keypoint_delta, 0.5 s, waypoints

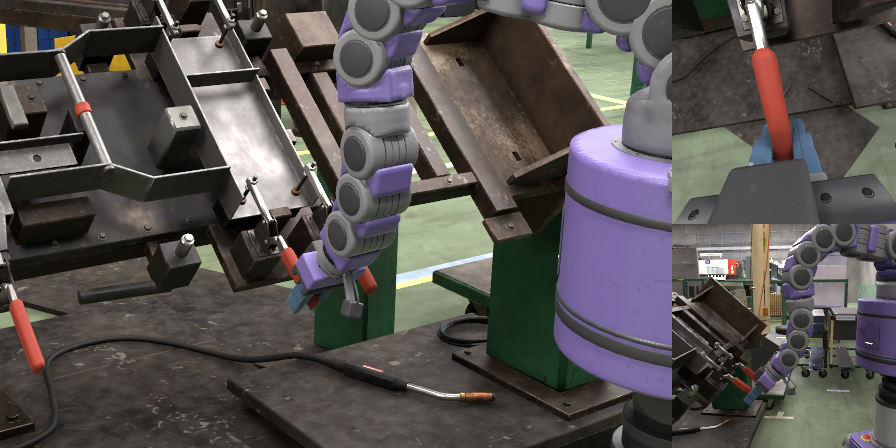R -36 653 1664, -39 74 55, 82 0 58, 21. Camera 1314, 1 30 95, 100 -2 0

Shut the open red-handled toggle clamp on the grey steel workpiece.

R494512509519501514484501489
